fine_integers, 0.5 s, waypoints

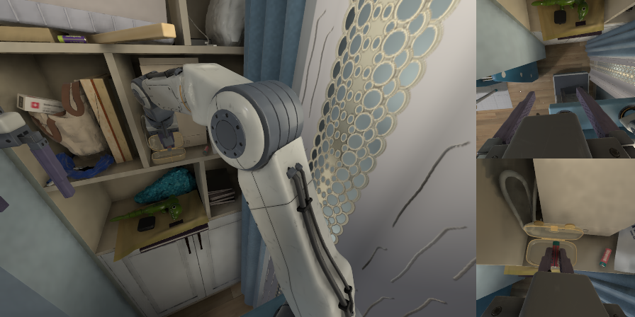R 826 -7 61, 58 0 -82, 0 -100 0, 13. L 572 211 119, 0 0 -100, 0 -100 0, 80. Camera 244 -34 324, 79 -32 -52, -37 -93 0
82587,-679,6081,29939,-27,9488,1315,57181,21118,11884,-31411,1,-1,8000

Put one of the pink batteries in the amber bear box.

82999,2206,4636,29907,79,9501,939,57178,21119,11926,-31414,-1,2,8000
